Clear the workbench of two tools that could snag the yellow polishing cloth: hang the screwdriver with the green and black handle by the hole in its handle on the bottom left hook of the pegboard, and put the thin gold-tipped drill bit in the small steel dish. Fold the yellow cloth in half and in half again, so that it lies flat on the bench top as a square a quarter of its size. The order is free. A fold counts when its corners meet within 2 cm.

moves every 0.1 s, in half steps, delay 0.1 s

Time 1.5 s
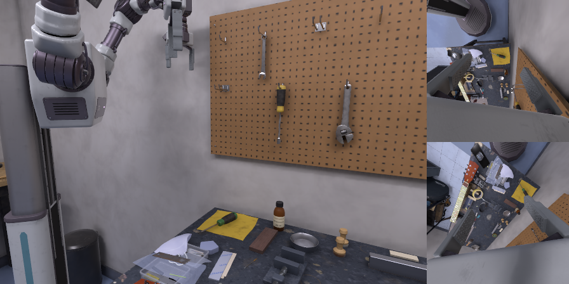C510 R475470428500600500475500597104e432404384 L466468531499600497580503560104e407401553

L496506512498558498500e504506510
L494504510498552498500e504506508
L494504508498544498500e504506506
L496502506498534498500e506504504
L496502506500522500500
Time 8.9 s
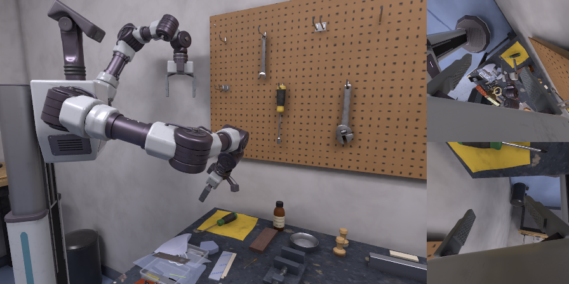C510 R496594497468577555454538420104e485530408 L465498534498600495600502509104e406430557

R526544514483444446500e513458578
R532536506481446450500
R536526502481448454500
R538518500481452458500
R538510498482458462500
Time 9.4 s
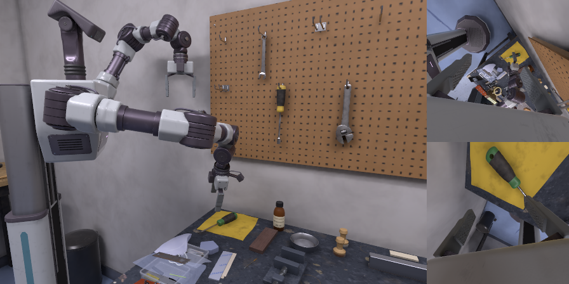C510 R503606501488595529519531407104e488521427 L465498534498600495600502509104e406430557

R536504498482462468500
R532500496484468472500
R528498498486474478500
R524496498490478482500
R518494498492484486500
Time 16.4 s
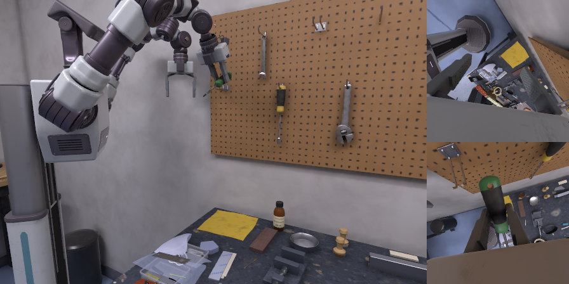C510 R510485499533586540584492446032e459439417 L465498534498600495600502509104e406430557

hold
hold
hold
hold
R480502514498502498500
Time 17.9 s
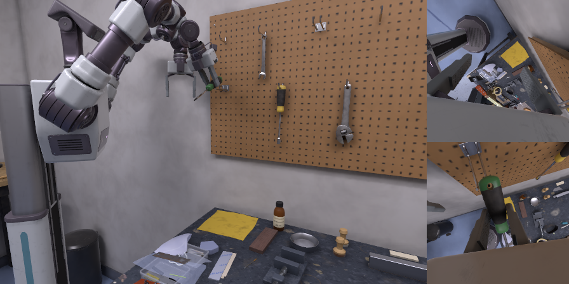C510 R502491510540585535581486443032e457437427 L465498534498600495600502509104e406430557

hold
R496500498
R496504498
R498508502
R500512504
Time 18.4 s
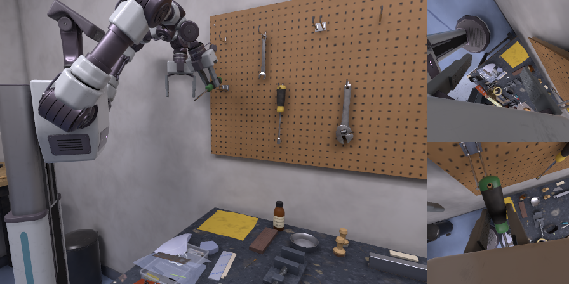C510 R502491510540585535581485443032e457437427 L465498534498600495600502509104e406430557

R500514504
R502516504502500498500
R502514506508500494500
R502512506512500492500
R502512504514500492500
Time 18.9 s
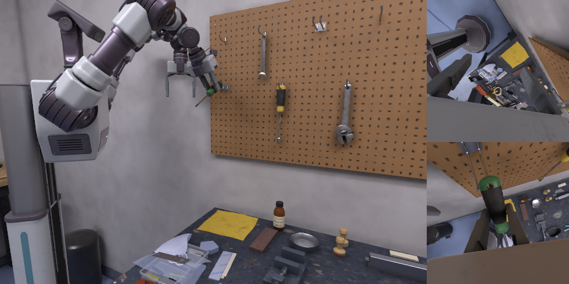C510 R503495512542583537580485442032e459439426 L465498534498600495600502509104e406430557

R502510504516500492500
R500506502510500494500
hold
hold
hold
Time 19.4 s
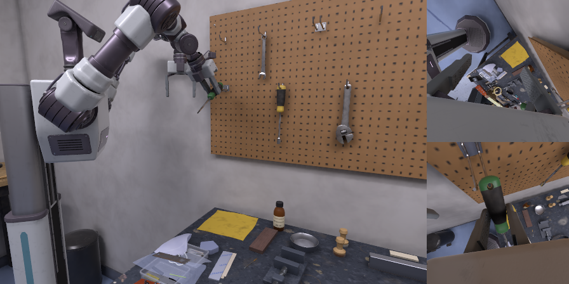C510 R504497513546577544580486441032e463442421 L465498534498600495600502509104e406430557

R496498498500500500523
R498498498
hold
R498500498
hold
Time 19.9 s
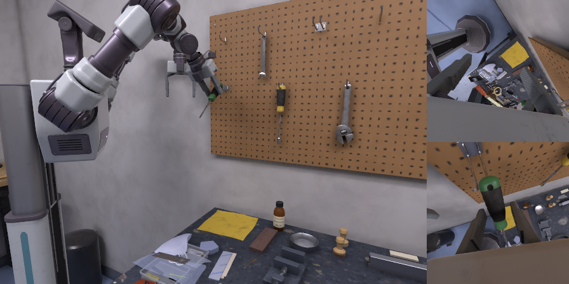C510 R504497513545577544580486441054e463442421 L465498534498600495600502509104e406430557

hold
R492490492
R482472484
R474458476
R474454472
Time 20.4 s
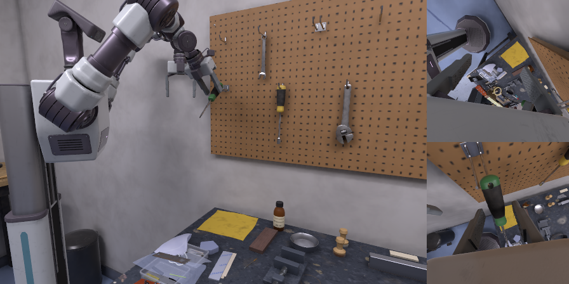C510 R502494511545577544580486441055e462441420 L465498534498600495600502509104e406430557

R480466476
R490482488
hold
hold
hold
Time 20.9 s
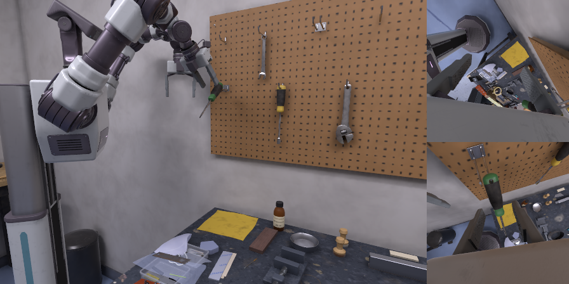C510 R499488507545577544580486441055e458438416 L465498534498600495600502509104e407430557

hold
hold
R494498496
hold
R498498498
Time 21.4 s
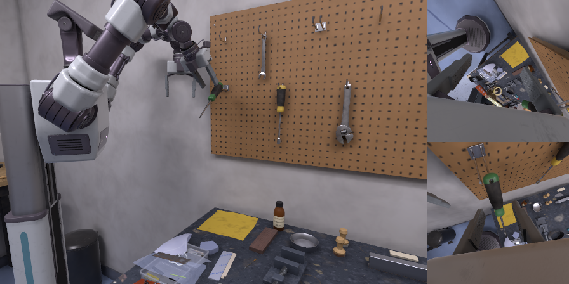C510 R499488507545577544580486441055e458438416 L465498534498600495600502509104e406430557

hold
hold
R520492480
R543486461
R561490451e510512466
R567500447500500500469
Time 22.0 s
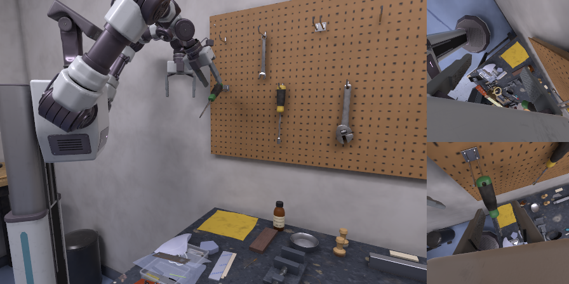C510 R503487504546578544580486441055e459439413 L465498534498600495600502509104e406430557

R553526433496502506500
R533552418492506512500
R521566408490508514500
R519566406490506514500
R519566406490506514500
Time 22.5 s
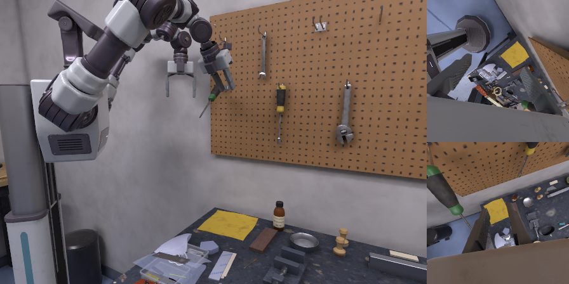C510 R516496486541582539579489439031e463445402 L465498534498600495600502509104e406430557

R519566408488508516500
R519568410488508516500e508528468
R521566410490508516500e508528468
R519564410490506514500e510530470
R519564408490506516500e512530474
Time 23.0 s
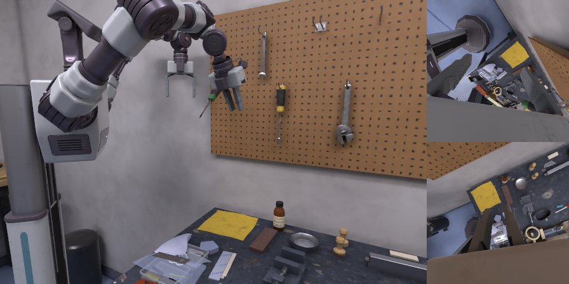C510 R522514462531591529576494435024e465453391 L465498534498600495600502508104e406430557

R519566408490508516500
R519564408490508516500
R519566410490506516500
R517560416490506514500
R509536446
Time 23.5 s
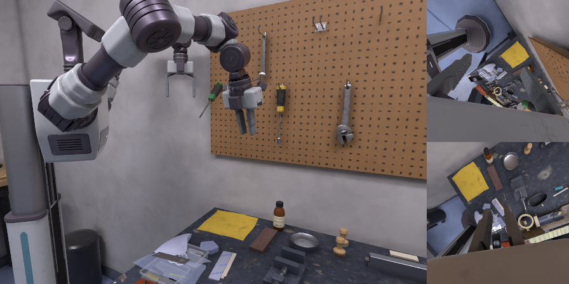C510 R528531438519596519573499432024e468462384 L465498534498600495600502509104e406430558

R500512482498502502500
hold
R496496504
hold
R498502502 L498504502
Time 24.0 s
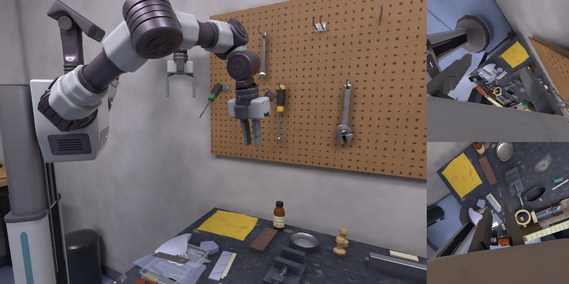C510 R529536431516597516572500430024e469464383 L465498534498600495600502509104e406430558

R498510500e502508510 L498512500e506514496
R498518500e502518510 L498520500e504524494
R498524502e502530508 L496528500e504532492
R496532502e504538506 L496534502e504536496
R496542500e506544506 L496542502e506542498
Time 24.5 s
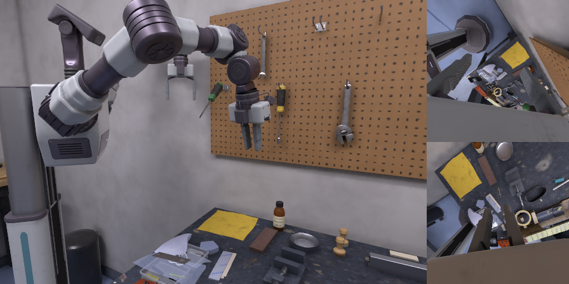C510 R530540431516597516572500430024e469467383 L465502534498600495600502509104e406434557

R496550500e506548504 L496548502e508548504
R498554502e506550504 L498554500e510550506
R498550502e506548504 L498552500e508548504
R496542500e504544504 L496544500e506544500
R496538500e504544506 L496540500e504544498
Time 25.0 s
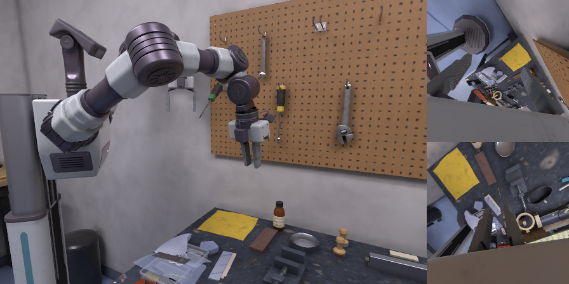C510 R530553431515597516571500430024e469479383 L465515534498600495600502509104e407446559

R496538500e504544506 L496540500e506544496
R498538502e504544508 L496538500e504542494
R498540502e504544506 L496542502e506544496
R498542502e504546506 L498544502e506546498
R496540500e504544506 L498542500e506544496
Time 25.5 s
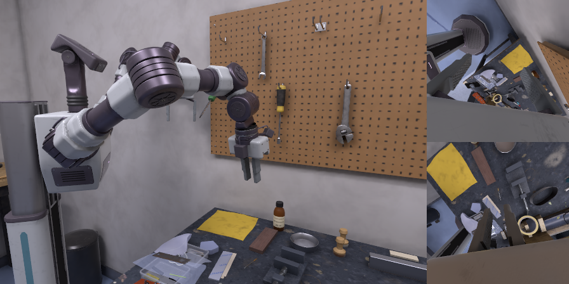C510 R529564431516597516572500430024e469491383 L465526534498600495600502509104e407457559

R496542500e504544506 L496542500e506544498
R496540500e504544506 L496542500e504544498
R498542500e504544506 L496544502e506544498
R498542502e504544506 L498542502e506544496
R498540502e504544506 L498540500e504544496
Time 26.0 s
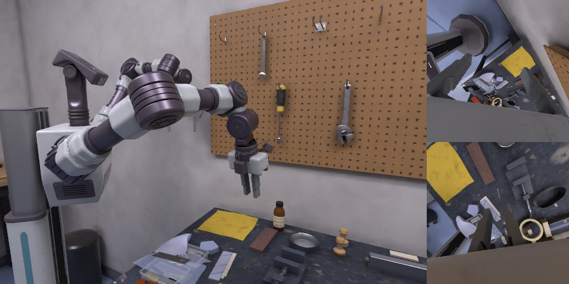C510 R529576431516597516571500430024e469502383 L465537534498600495600502509104e407469559

R498540502e504544506 L498542500e504544496
R496542500e504546506 L496544500e506546500
R496540500e504544506 L496542502e506544498
R498540500e504544506 L496542502e504544498
R498540500e504544506 L498542500e504544496
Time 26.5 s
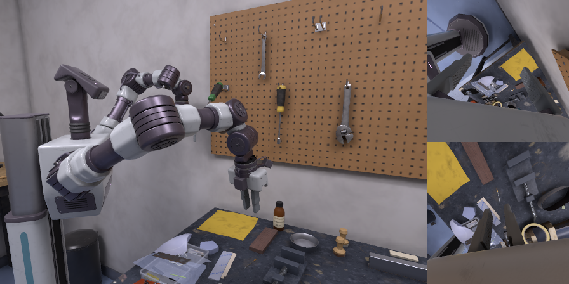C510 R529587431516597516571500430024e469514383 L465549534498600495600502509104e407480559

R498542500e504544506 L498542500e506544496
R498542502e504544506 L498542500e506544498
R498540502e504544506 L496540502e504544498
R496542502e504546504 L496544502e504546498
R496542500e504546504 L498544500e504546498
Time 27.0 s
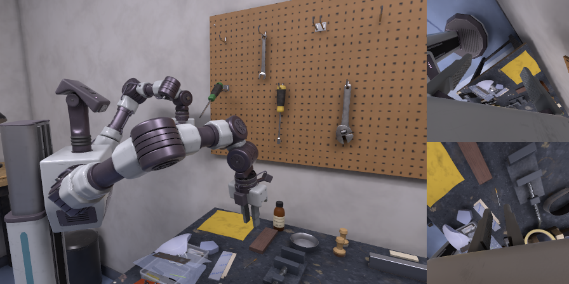C510 R529599431516597516571500430024e469525383 L465560534498600495600502508104e407491559

R498542500e504544504 L498544500e506544498
R498540500e504544506 L498542500e506544498
R498536500e504542506 L498538502e504542494
R498530502e502538508 L498530502e502538488
R496522502e502530508 L496522500e502530488
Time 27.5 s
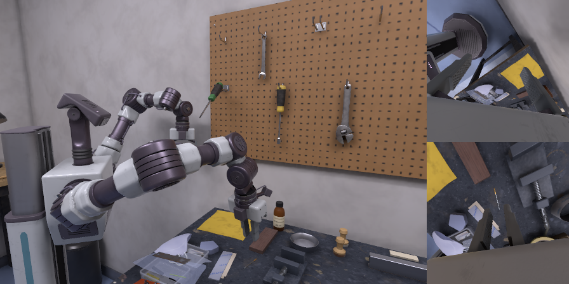C510 R529610431516597516571500430024e469536383 L465571534498600495600502509104e407503558

R496514500e502518506 L496514500e502518494
Re504508506 Le504508498
hold
hold
hold
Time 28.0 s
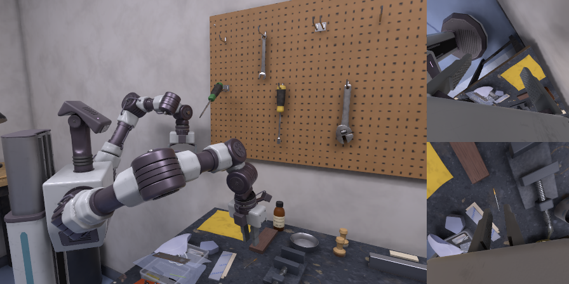C510 R529613431516597516571500430024e469540383 L465574534498600495600502508104e406507557

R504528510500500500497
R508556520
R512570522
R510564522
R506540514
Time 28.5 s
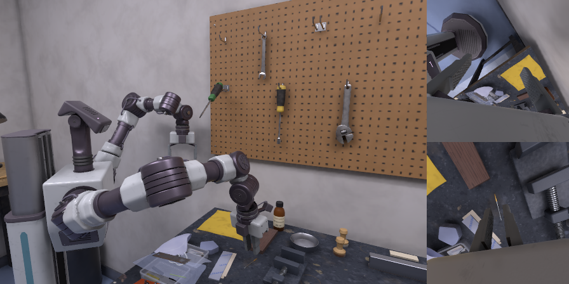C510 R532624434515598516572500430021e473545385 L465575534498600495600502509104e406507557

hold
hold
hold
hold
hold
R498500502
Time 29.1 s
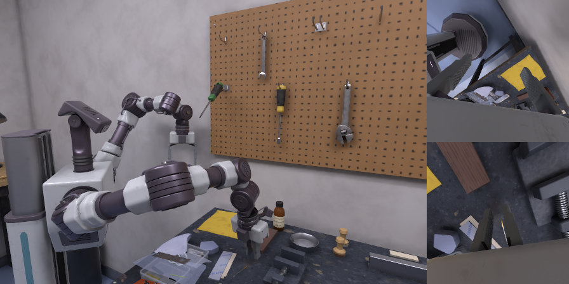C510 R532628435516597516571500430021e474548386 L465574534498600495600502509104e406507557

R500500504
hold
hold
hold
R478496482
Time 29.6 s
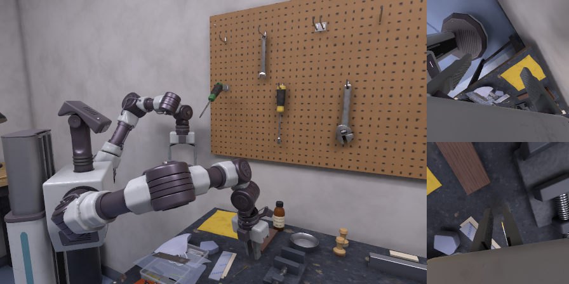C510 R532628436515597516571500430021e475548386 L465575534498600495600502509104e406507557

R460496463498502500500
R453496451
R457496455500504500500
R470498474
hold
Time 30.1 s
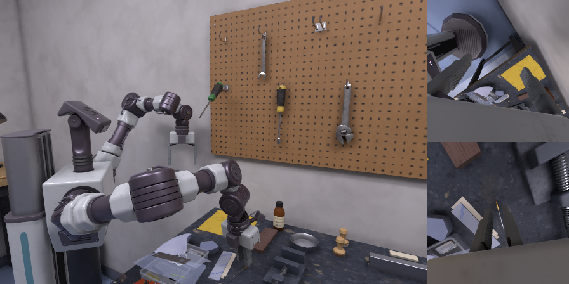C510 R523627426516597515570500428021e469549375 L465574534498600495600502509104e406507557

hold
hold
R498514498500500500497
R498526498
R500532498
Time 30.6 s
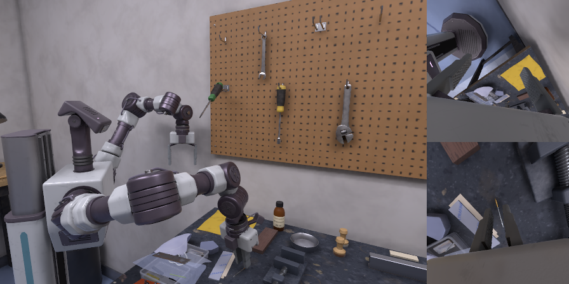C510 R523630426516598515570500428019e468549374 L465575534498600495600502509104e406507557

R500526500
R498516500
R496510502
R498512502
R498514500500500500492
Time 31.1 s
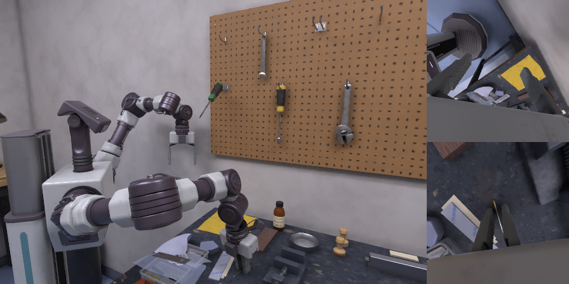C510 R523633426516597515570500428017e469552373 L464574534498600495600502509104e406507557

hold
R498514500
hold
R500512498500500500495
hold
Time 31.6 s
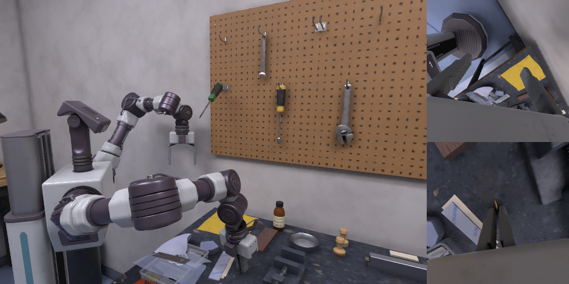C510 R523634426516597516570500429007e469552373 L464575534498600495600502509104e407507557

hold
hold
hold
hold
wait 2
R500474500e498482508
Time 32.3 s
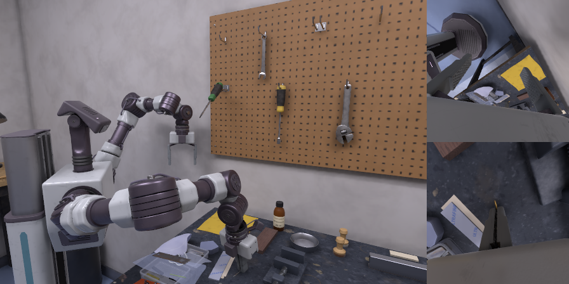C510 R523634426516597516570500429002e469553373 L465575534498600495600502509104e407507557

R500440500e492464512
R502414506e490454518
R506412508
R530420520502508494500
R558434533506518490500
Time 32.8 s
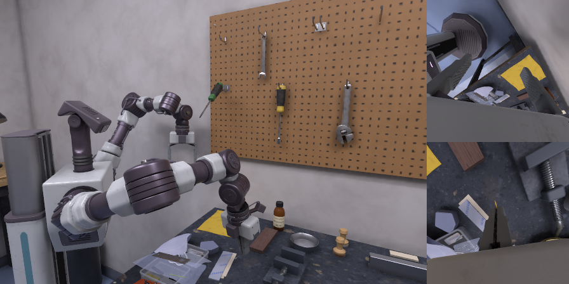C510 R525617427517597516570500428002e467544376 L465574534498600495600502509104e406507557

R581462545510526486500
R599484551512530480500
R607496553514532478500
R609496553514532478500
R609496553510532476500
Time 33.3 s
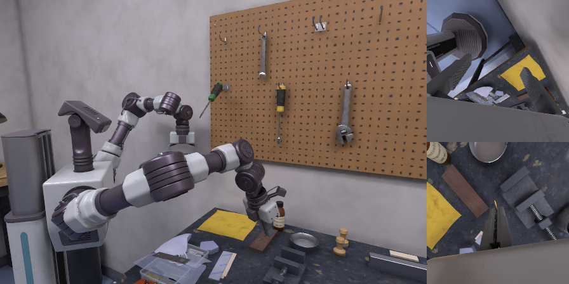C510 R549611439534592519550500413002e473543388 L465575534498600495600502509104e406507557

R609496553508532474500
R609498553508534474500
R605504549508534474500
R587522541506524480500
R566540531502514486500
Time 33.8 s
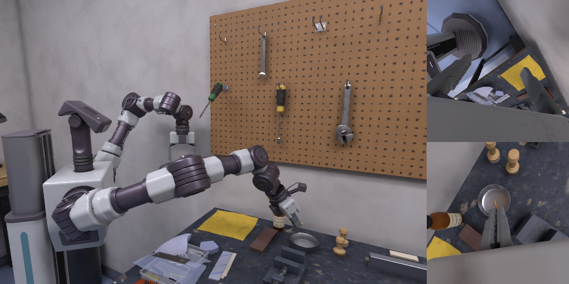C510 R577611453556582513523500403002e482550410 L465575534498600495600502509104e406507557

R544558521500508492500
R528564512
R512556506
R502542502
R498534498
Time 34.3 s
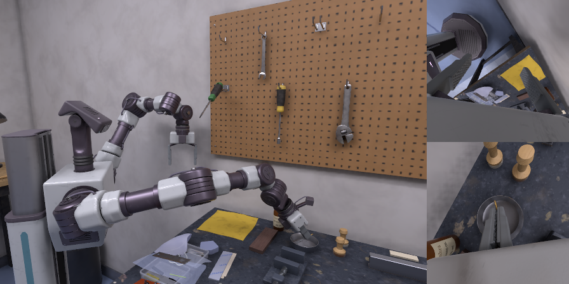C510 R586625457560579511518499402002e487562423 L465575534498600495600502509104e406507557

R498532498
R496524498
R496510500
hold
hold
R498498500500500500506
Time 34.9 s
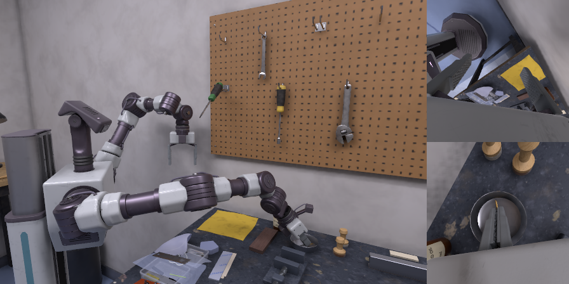C510 R586631457560579511518499402002e488565421 L465575534498600495600502509104e406507557

hold
R496498500
R496496500500498500506
R492476498
R486454498
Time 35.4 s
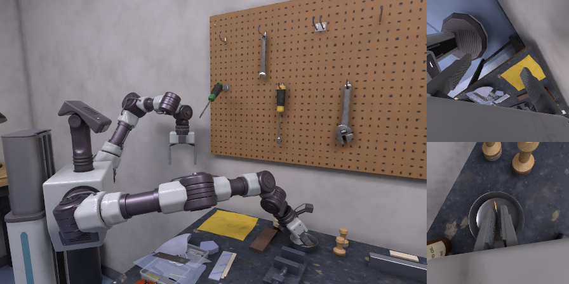C510 R586630457560579511519500402016e488565421 L465575534498600495600502509104e406507557

R482438496e488458492
R482444494
R488464496
hold
hold
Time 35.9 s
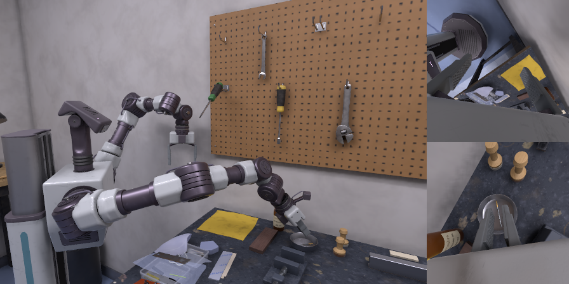C510 R583619456560579511519500402018e485557418 L464574534498600495600502509104e406507557

hold
hold
hold
R494496498
hold
hold
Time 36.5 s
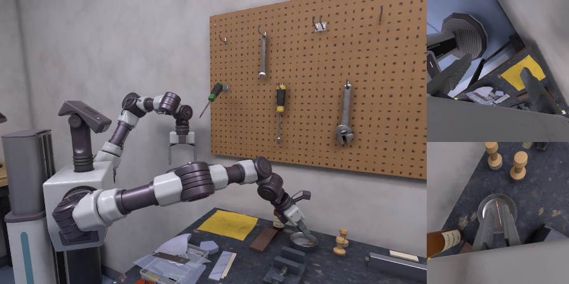C510 R582619456560579511519500402018e485556418 L465575534498600495600502509104e406507557

hold
R486464492 L518518486504536498460e518498476
R474430484 L538536472510570496460e537498458
R466408476 L548544463514586496460e547502451
R464412474 L548544463512586494460e545506457
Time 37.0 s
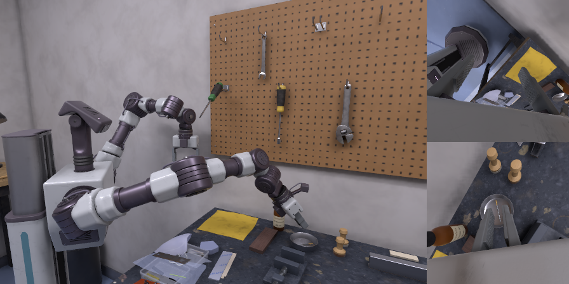C510 R579609454560579511519499402018e484552415 L470579530499600500597501477090e409506553

R466412476 L550546465510588492460e544514471
R462420484500502502510 L550546465508588490460e550526489
R448460517498508512500 L552544463506588488461e548528495
R431504553498514522500 L552544463506586488500e540522493
R423528577496518526500 L555546461504586488500e534520492
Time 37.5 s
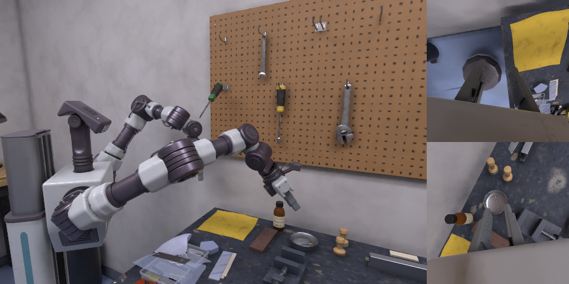C510 R568593452557582509515500401028e478539411 L484591520509599506552501415045e420510547

R421532577496520528500e497492598 L553544461502586486500e532522498
R419532577498518528500e491492602 L551544457498588486500e532524504
R419528575500518528500e485492600 L549542457496584486500
R419528575500518528500e483500602 L545544459496576486500
R425532573500518526500e483508598 L536544464496566488500
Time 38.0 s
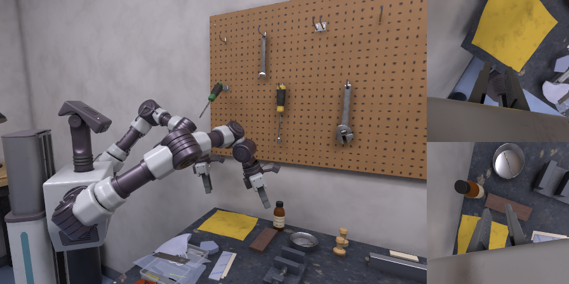C510 R549601472536593500499500400028e475536433 L498603510521598495479500402028e428515546

R445548565500510518500e493520570 L522546478498540492500
R469562554 L508550492498516496500e532536514
R481570546 L500552496e534542520
R485566544 L498548498e530538516
R490542528 L496530500e520524506
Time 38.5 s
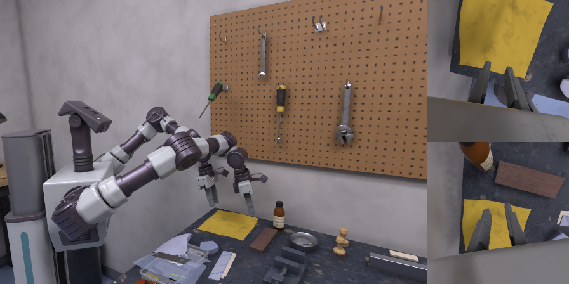C510 R539616488526597497492499400028e474541448 L502616506523597488455500411028e436524549

Le510512500
hold
L498496498
hold
hold
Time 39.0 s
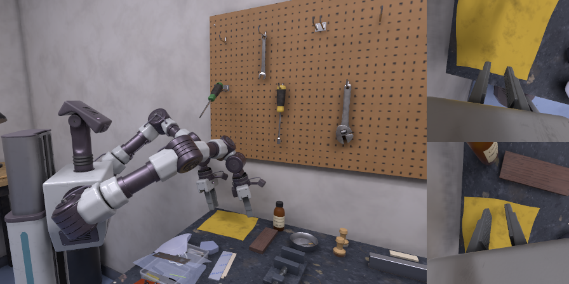C510 R538619490526597498493499400028e475543449 L502619506524596488455500411028e438526550

R498500498 L500500500
R498500498 L502498498
hold
hold
hold
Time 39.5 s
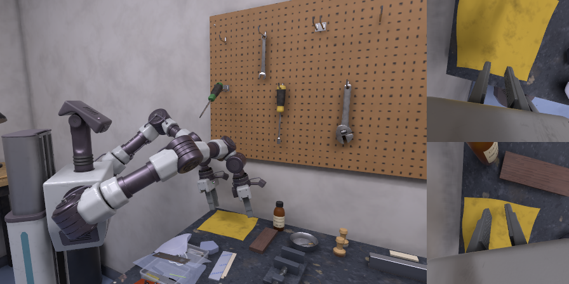C510 R538619490526597498493500400028e475544449 L502619506523596488455500411028e438526550

R498512496500516500500 L498524498
R496526494500530500500 L498548498
R496536492500536500500 L498556498
R496534492500536500500 L500546498500498500500
R494532492500534500500 L498534496
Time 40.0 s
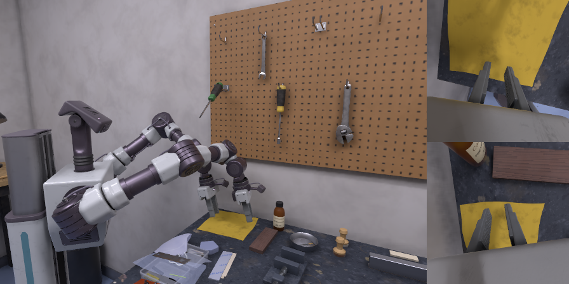C510 R538625489525597493473500404028e476547452 L502628506523597488455499411028e441530551

R494532492500532498500 L496522498
R496530494500520498500e502522516 L498512500
R496528496e502514510 L498506500
R498516498 L498504500
R498508498500500500490 L498506500500500500490
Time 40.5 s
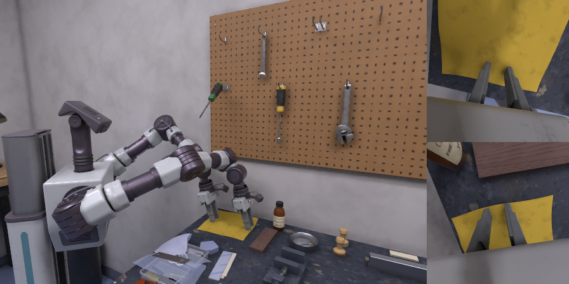C510 R538632488524596488455500410027e477553456 L502632506524596488456500410028e443534551

R498510498500500502490 L498506498500500500490
R498510498500500502490 L500508498500500500490
R498508498500498500495 L500506500500500502490
R498508498500498500492 L500506500502500502491
R500508498 L500506498
